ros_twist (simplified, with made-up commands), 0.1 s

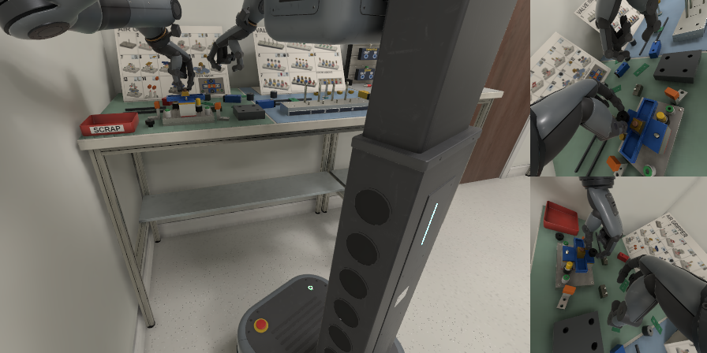R 511 -29 987, 1 1 -100, 89 46 1, 21, tips 17 21 108, 26 72 109, 6 44 75, -13 40 67. L 556 106 948, 0 0 -100, -54 84 0, 8, tips 16 -31 123, 25 -67 124, 6 -44 64, -13 -42 57. Base. Camera -278 454 1104, 68 -55 -48, -63 -78 1

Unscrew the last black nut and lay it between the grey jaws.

right_twist: {linear: {x: 0.000, y: 0.000, z: 0.000}, angular: {x: 0.00, y: 0.00, z: 0.00}}
right_gripper: {position: 0.020}
right_thumb: {thumb_x: 0.000, thumb_y: 0.000, thumb_z: 0.000}
right_index: {index_x: 0.000, index_y: 0.000, index_z: 0.000}
right_middle: {middle_x: 0.000, middle_y: 0.000, middle_z: 0.000}
right_ring: {ring_x: 0.000, ring_y: 0.000, ring_z: 0.000}
left_twist: {linear: {x: 0.000, y: 0.000, z: 0.000}, angular: {x: 0.00, y: 0.00, z: -0.70}}
left_gripper: {position: 0.008}
left_thumb: {thumb_x: -0.005, thumb_y: 0.031, thumb_z: 0.005}
left_index: {index_x: 0.005, index_y: -0.027, index_z: 0.005}
left_middle: {middle_x: 0.000, middle_y: 0.000, middle_z: 0.000}
left_ring: {ring_x: 0.000, ring_y: 0.000, ring_z: 0.000}
cmd_vel: {linear: {x: 0.000, y: 0.000}, angular: {z: 0.00}}
